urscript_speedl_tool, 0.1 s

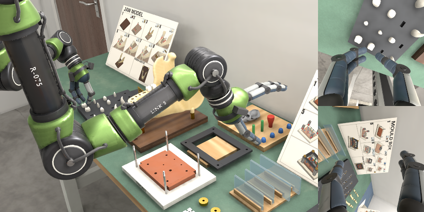R 216 548 883, 81 48 34, 41 -87 27, 126, tips 0 -75 146, 12 74 147, -12 74 147. L -360 737 1397, 0 100 0, 81 0 -58, 20, tips 0 19 145, 12 -18 146, -12 -18 146. Base. Camera 809, -5 49 87, 100 10 0

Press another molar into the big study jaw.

speedl(in_tool([0.000, 0.000, 0.000, 0.00, 0.00, 0.00]), a=5) # right
rq_move(0) # right
set_thumb([0.000, 0.000, 0.000]) # right
set_index([0.000, 0.000, 0.000]) # right
set_middle([0.000, 0.000, 0.000]) # right
speedl(in_tool([0.006, -0.005, 0.038, 0.00, 0.00, 0.00]), a=5) # left
rq_move(215) # left
set_thumb([0.000, 0.000, 0.000]) # left
set_index([0.000, 0.000, 0.000]) # left
set_middle([0.000, 0.000, 0.000]) # left
set_base([0.000, 0.000, 0.00])
